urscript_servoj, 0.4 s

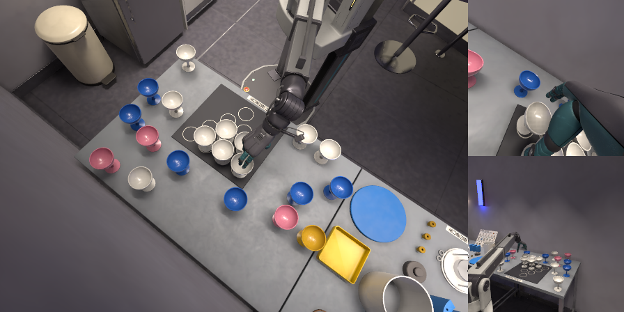R joints -43 98 250 -22 -69 39, 687 523 177, 0 0 -100, 99 12 0, 93, tips 15 -10 122, 24 104 119, 6 105 123, -8 31 78, -18 31 69. Torso joints 630. Base. Camera 940 718 981, -22 -27 -94, -85 52 5
servoj([-0.7493, 1.7186, 0.250, -0.3859, -1.1967, 0.6735])
rq_move(0)
set_thumb([0.015, -0.010, 0.122])
set_index([0.024, 0.104, 0.119])
set_middle([0.006, 0.105, 0.123])
set_ring([-0.008, 0.031, 0.078])
set_little([-0.018, 0.031, 0.069])
set_torso([0.630])
set_base([0.000, 0.000, 0.0000])

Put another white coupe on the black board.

servoj([-0.8718, 1.7450, 0.216, -0.4391, -1.2720, 0.7776])
set_thumb([0.015, -0.009, 0.122])
set_index([0.024, 0.103, 0.119])
set_ring([-0.008, 0.032, 0.078])
set_little([-0.018, 0.033, 0.070])
set_base([0.000, 0.000, -0.0001])
